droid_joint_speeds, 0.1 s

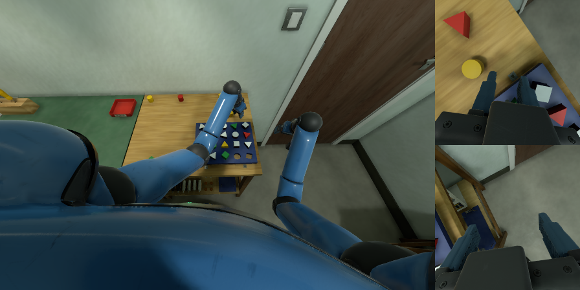R joints 0 17 113 0 -104 0, 586 -214 880, 43 0 -90, 0 -100 0, 94. L joints -14 35 79 6 -95 -16, 675 46 854, 29 -19 -94, -52 -86 1, 35. Torso joints 577. Base. Camera 95 17 1486, 48 13 -87, 25 -97 0

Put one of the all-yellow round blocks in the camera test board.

[-0.01, 0.01, -0.01, -0.01, 0.00, 0.00, 0.00, 0.29, 0.14, -0.33, 0.13, 0.29, -0.17, 0.48, 0.000, 0.000, 0.000, 0.00]
